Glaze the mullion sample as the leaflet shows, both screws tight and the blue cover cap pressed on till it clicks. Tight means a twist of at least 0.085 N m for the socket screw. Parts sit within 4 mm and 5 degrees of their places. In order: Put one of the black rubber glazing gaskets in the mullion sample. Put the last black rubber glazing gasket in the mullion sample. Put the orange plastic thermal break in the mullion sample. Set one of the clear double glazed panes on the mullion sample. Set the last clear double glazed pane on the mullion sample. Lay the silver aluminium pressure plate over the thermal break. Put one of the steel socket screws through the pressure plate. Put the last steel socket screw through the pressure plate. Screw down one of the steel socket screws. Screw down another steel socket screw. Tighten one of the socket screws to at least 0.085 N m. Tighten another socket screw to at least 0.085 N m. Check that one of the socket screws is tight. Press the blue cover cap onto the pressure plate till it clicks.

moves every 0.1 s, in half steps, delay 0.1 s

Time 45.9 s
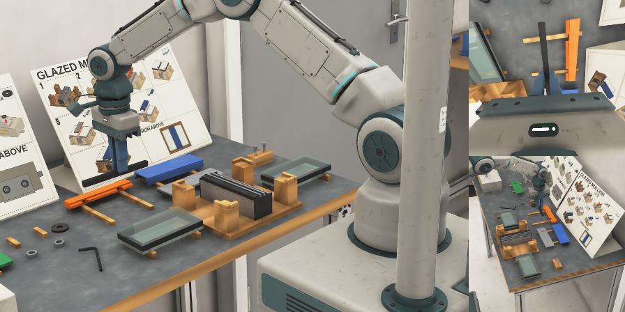C521 R438652630500600501435499576010e506555591

R606498491500568500500
R618498486498580499500
R619500489498582499500
R620502493498582499500
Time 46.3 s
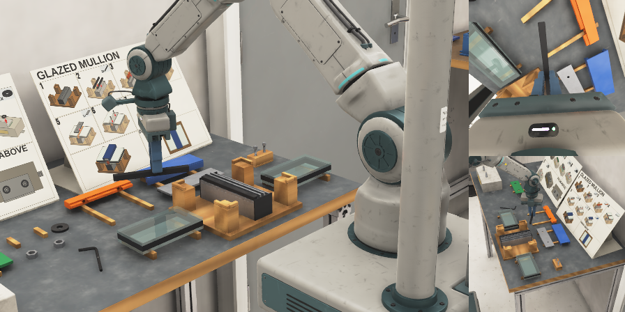C521 R459652628499600501479499598010e515542587

R620502493498580499500
R621500489500580500500
R618498486501580498500
R605496488498572499500
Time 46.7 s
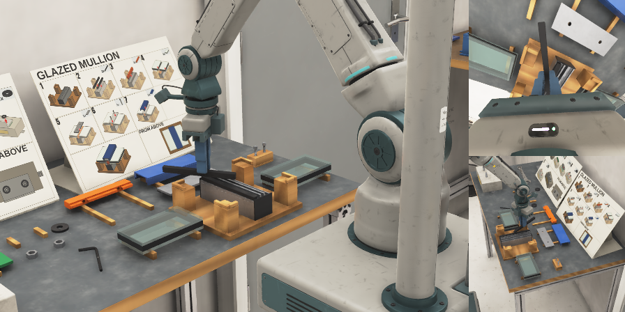C521 R484653626499600501536500593010e525532582

R589498491498560499500
R569504495498544499500
R547508497501530498500
R523514499501516498500
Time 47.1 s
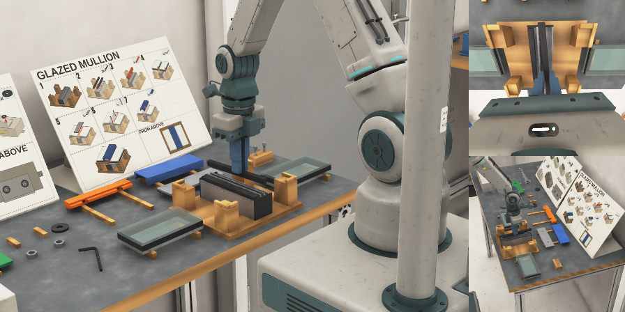C521 R501653625499600500569500572010e531526578

R508518501500506500500
R500516500
R498510499
hold
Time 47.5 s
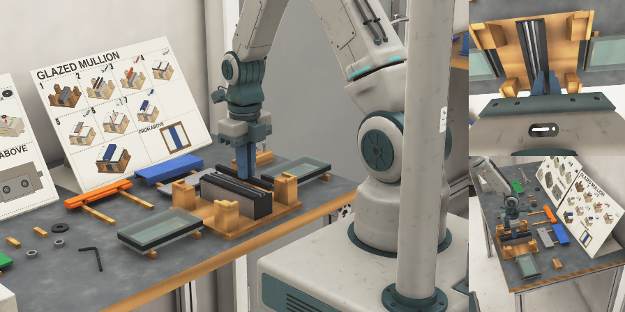C521 R503656625500600500572500569010e531527579

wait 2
R497500501
R493504502
R493508502
R495510503
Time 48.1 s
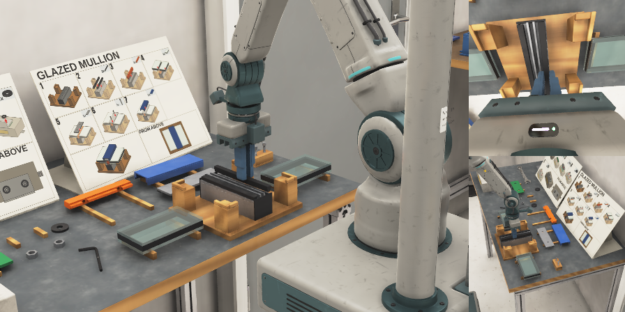C521 R502657625500600500572500569010e530528579

R499508502
R502506501500500500514
R502506501498500499508
hold
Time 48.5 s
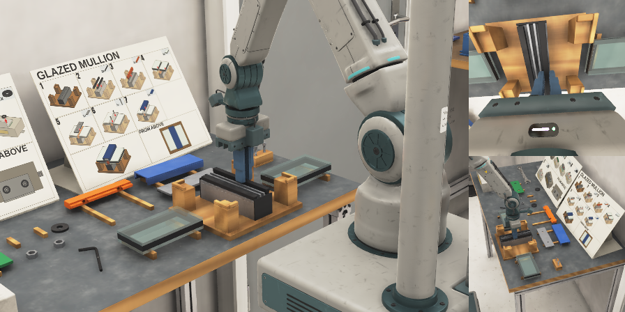C521 R502658625499600501572500569010e530529580

hold
hold
hold
R497482501
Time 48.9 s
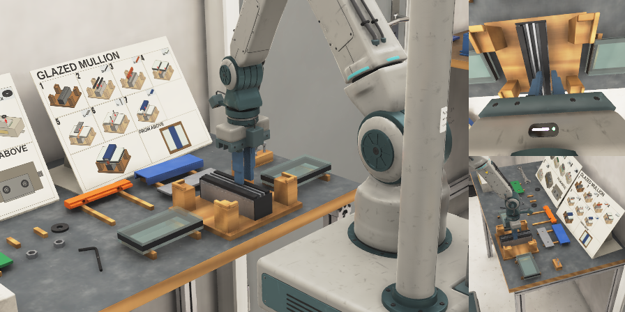C521 R502659625500600500572500569018e529529581

R494464504502496501500
R479462512501486503500
R460476520500472506504e499502504
R429490536500454513500
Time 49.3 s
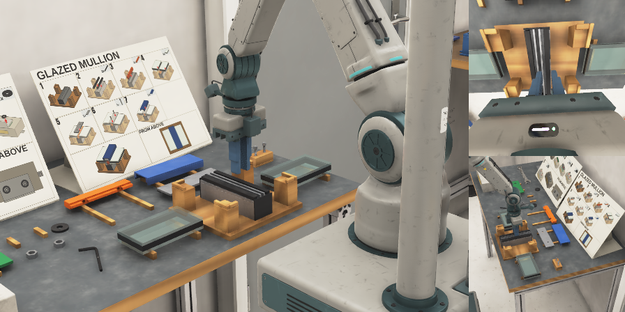C521 R499653626498600500568501574018e531527579

R407496545501438517507
R397500550501428517500
R396504552501424517507
R393504551502424520500
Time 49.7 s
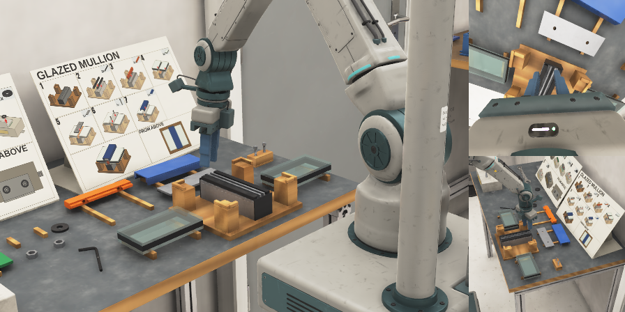C521 R480652636488599497529506596036e530533587

R392502553501424521507
R393500555499424521500
R396502559500426519500
R400502554502430520500
